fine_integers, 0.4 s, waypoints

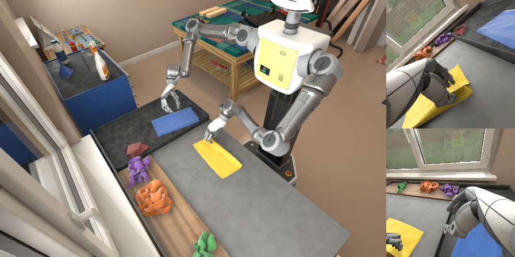R 568 -317 191, -1 65 -76, 100 1 0, 37, tips 14 24 134, 25 77 136, 6 77 136, -11 77 131. L 459 -101 37, 10 0 -100, -99 6 -10, 26, tips 15 -30 134, 25 -71 136, 6 -72 135, -11 -72 131. Base. Camera 1025 611 1061, -37 -59 -72, -81 58 -7
56780,-31692,19141,-18031,-18202,-6608,3652,1423,2405,13385,2506,7674,13576,612,7679,13561,-1133,7683,13125,45887,-10081,3711,-21028,22382,-1025,2567,1512,-2976,13433,2460,-7137,13568,640,-7189,13530,-1125,-7226,13141,0,0,0

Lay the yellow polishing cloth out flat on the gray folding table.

56778,-31690,19087,-18052,-18212,-6584,3669,1404,2414,13384,2478,7729,13510,612,7676,13564,-1132,7685,13122,46064,-10229,2255,-21095,22425,-1051,2616,1498,-2918,13479,2459,-7156,13572,639,-7207,13536,-1127,-7220,13144,-2,-16,1
